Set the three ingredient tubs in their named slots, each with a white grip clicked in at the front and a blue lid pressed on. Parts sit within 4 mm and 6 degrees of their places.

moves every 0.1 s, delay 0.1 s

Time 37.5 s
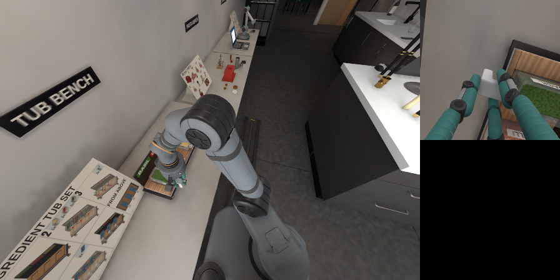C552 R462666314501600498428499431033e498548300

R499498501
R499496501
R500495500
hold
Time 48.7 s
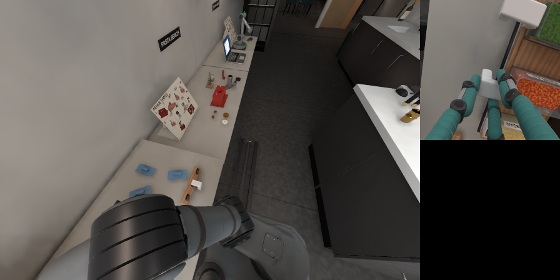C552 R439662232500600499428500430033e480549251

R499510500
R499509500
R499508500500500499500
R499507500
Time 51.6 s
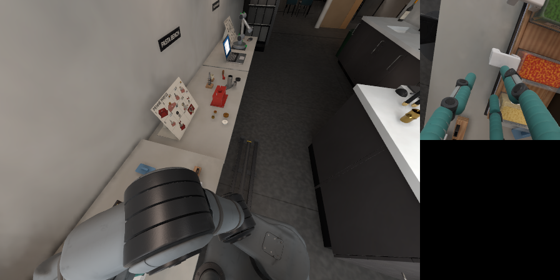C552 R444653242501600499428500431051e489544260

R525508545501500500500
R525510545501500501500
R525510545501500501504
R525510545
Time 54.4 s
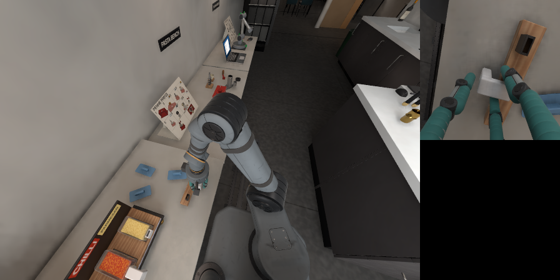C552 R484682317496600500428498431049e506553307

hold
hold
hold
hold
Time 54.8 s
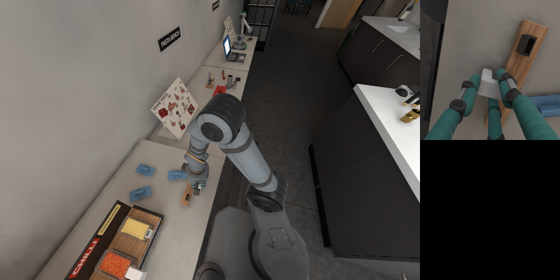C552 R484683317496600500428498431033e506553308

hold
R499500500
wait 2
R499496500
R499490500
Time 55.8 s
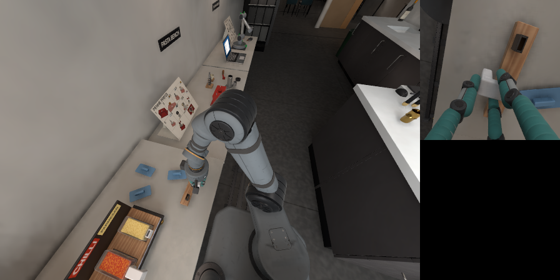C552 R483675316496600501428497431033e510549305

R479481466500500498500
R477483463
R476485461499500499500
R476486460
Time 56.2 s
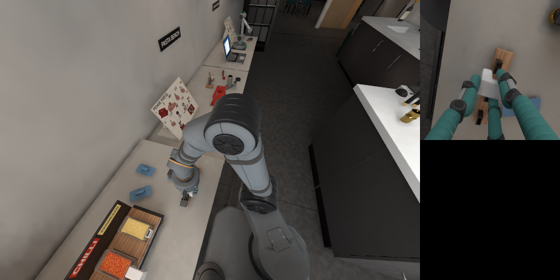C552 R475667302498600501428499431033e510544294

R476487460499500499500
R475488460
R475488461499500499500
R475488461
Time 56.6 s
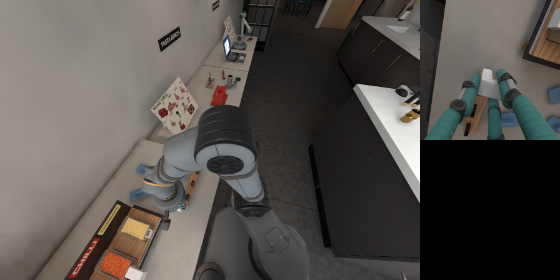C552 R464661284499600501428500431033e506543284

R475489460499499499500
R476491460
R478494464499500500500
R481497470
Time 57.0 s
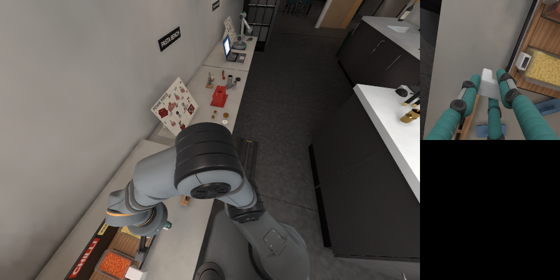C552 R454657267501600500428501430033e499543276

R486502479499500500500
R491505487
R496504494499500500500
hold
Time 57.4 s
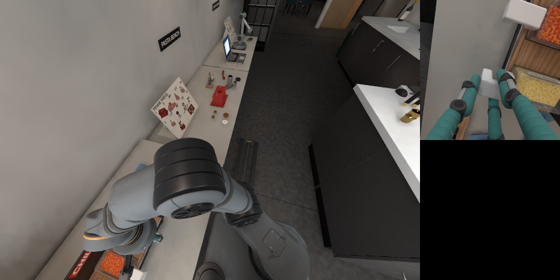C552 R448658258501600500428501431033e492545270

hold
hold
hold
R498501501
R496501503
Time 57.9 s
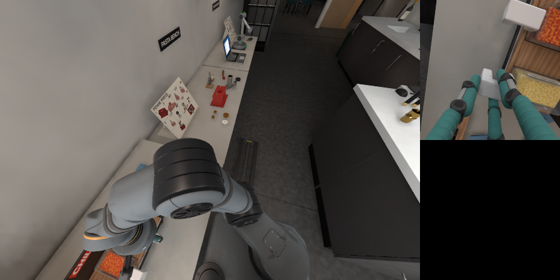C552 R448658258501600499428500430033e492545270

R496502502
R498503501
R499504500
R500506500
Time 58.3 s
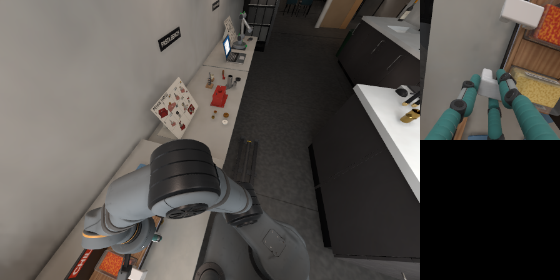C552 R447659259501600499428500430033e490546270

R501508500
R500510500
R499513500
R498512501
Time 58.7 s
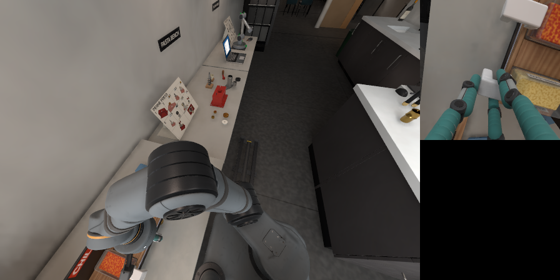C552 R447662259501600499428500430033e488547270

R499509501
R500507500
R499507500500500499500
R499509500
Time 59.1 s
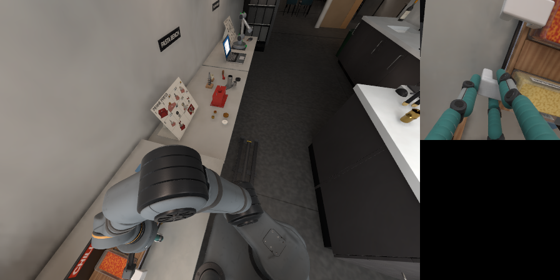C552 R446665259500600499428500431032e486549269

R499509500
hold
R499504500499500498500
R499499500
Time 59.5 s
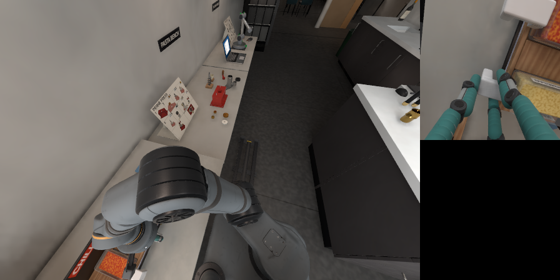C552 R446666259500600500428500431032e485549269

R499497500499500498500
R500496500
R500496500
hold
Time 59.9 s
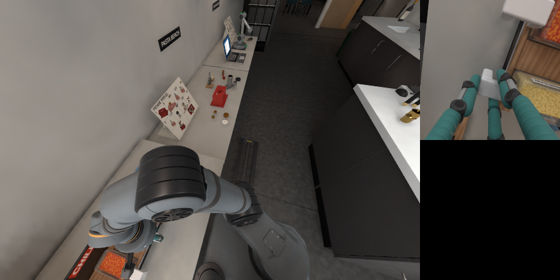C552 R447665259503600498428501431032e486549270

hold
hold
R500501500
R500502500500500500510
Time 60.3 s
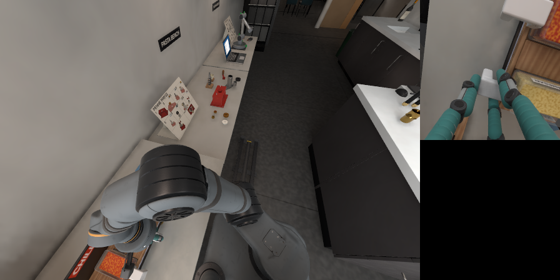C552 R447664259503600498428501431032e486549270

R500501500500500500507
hold
hold
R500500500500500500507
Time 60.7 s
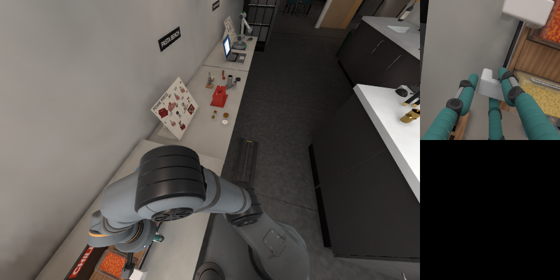C552 R447665259503600498428501431040e486549270

R500495500
R500488500
R500480500
R501476503
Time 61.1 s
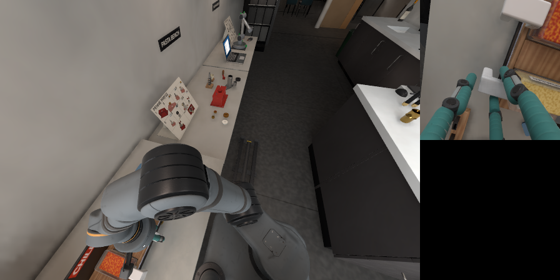C552 R447662259503600498428501431047e487548270

R502480517501494500500
R502487533501488500500
R503498546500485500500
R504508552500484501503
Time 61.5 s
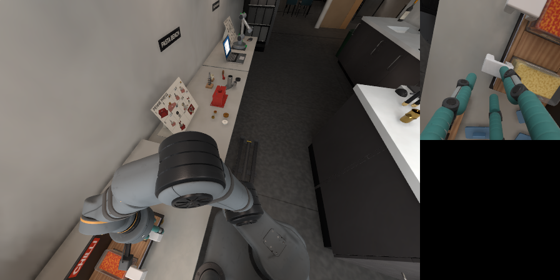C552 R447654266503600499434501424047e493545274

R505513553501484501500
R504515553501483500500
R503516552501483500500
R503517552501483501500
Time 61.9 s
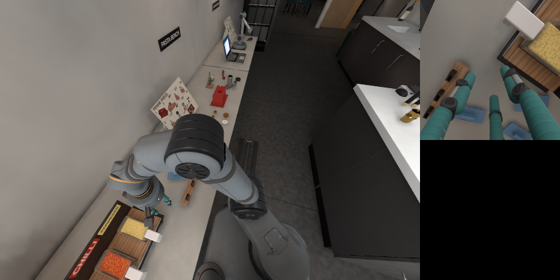C552 R449659289502600499455501411050e493548286

R504517553501483501500
R504517552500484501500
R504517551500484501500
R504518551501484501500
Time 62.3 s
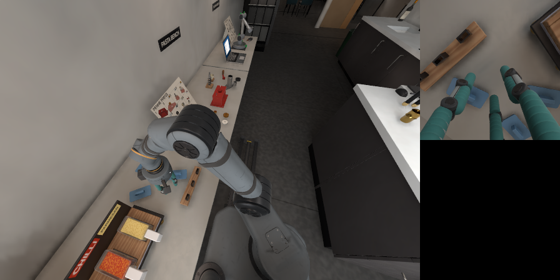C552 R450666312502600499479500402050e492553299

R503517546501485501500
R503516538501487501500
R502514526501490501500
R501511516501494501500
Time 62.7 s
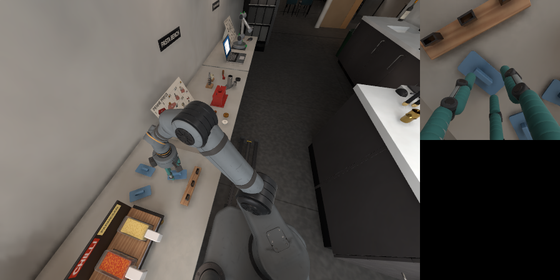C552 R451674331501600499502499400050e490561311

R500506508501497501500
hold
hold
hold
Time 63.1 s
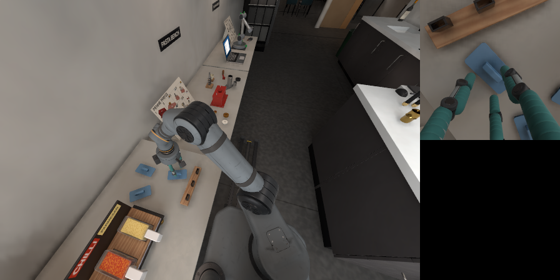C552 R452677336500600499508499400050e490563314

R499504499500500500494
R499509499500500500492
R499513499500499500500
R500514500
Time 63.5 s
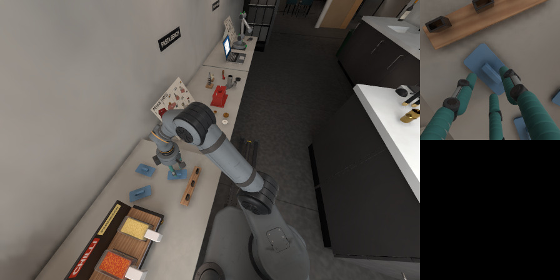C552 R451679336500600500508500400042e489564314

R500514500
R500513500
R500512500
R500509500500500500471
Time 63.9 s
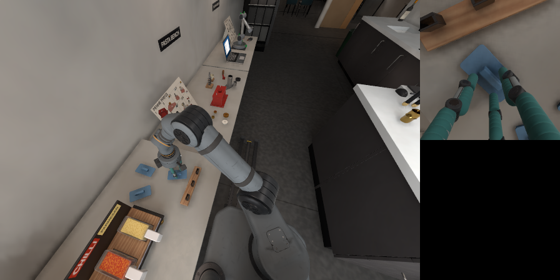C552 R452685336500600500508500400042e487568316

R499505500
R500502500
hold
hold
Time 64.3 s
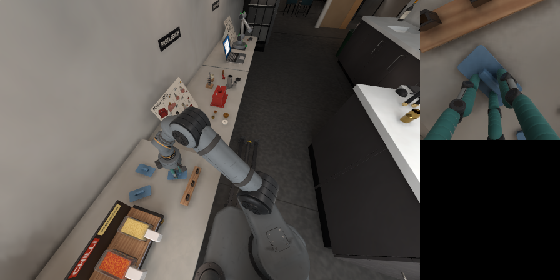C552 R451688336500600500508500400030e486569316

hold
hold
hold
hold
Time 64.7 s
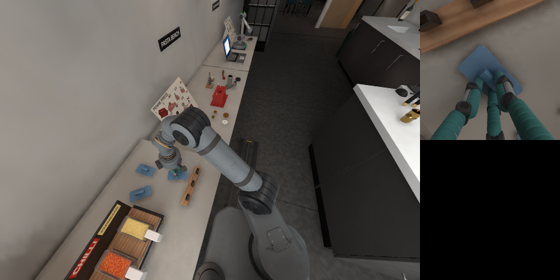C552 R452688336500600500508500400022e486569316

R500494500
R499486499
R498474494500502500500
R496465487500503500500
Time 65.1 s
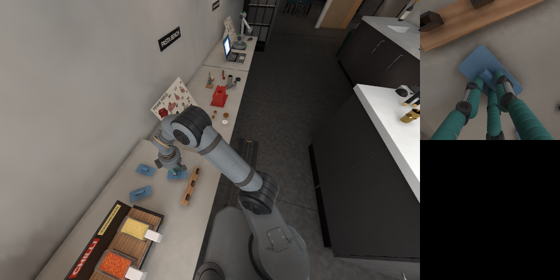C552 R451685336500600500508500400022e487567315

R491463476500504499500
R488466467500504499500
R485471461500504499500
R484476458499504499500
